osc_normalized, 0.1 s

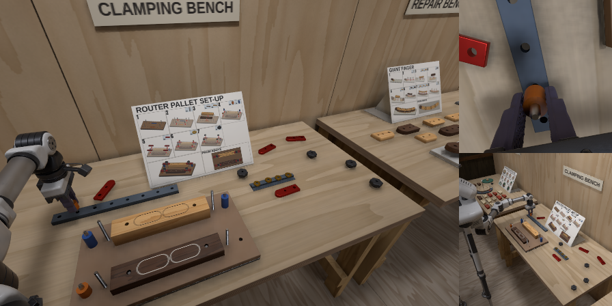R 848 288 51, 1 1 -100, -100 -4 -1, 23. Base. Head -18 36. Camera 253 -28 582, 77 -26 -58, -32 -95 0

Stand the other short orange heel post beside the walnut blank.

[-0.015, -0.026, 0.088, 0.000, 0.000, 0.000, 1.00, 0.000, 0.000, 0.000, 0.000, 0.000]
